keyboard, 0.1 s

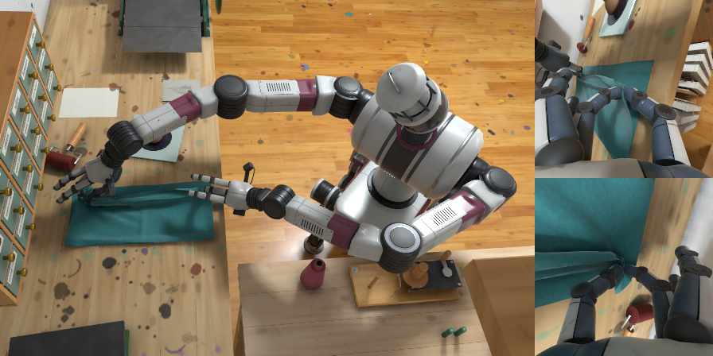R -392 1153 678, -52 81 -27, -75 -59 -30, 0, tips 0 -10 144, 23 78 145, 0 7 145, -23 77 145. L -49 1144 706, -79 47 38, 58 78 25, 0, tips 0 9 145, 23 -78 145, 0 -8 146, -23 -78 145. Camera 1189, 8 83 55, 99 -10 0

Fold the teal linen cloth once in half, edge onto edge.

L> thumb 0 8 2 index 0 -7 -4 middle 0 -10 3 ring 0 -7 -4
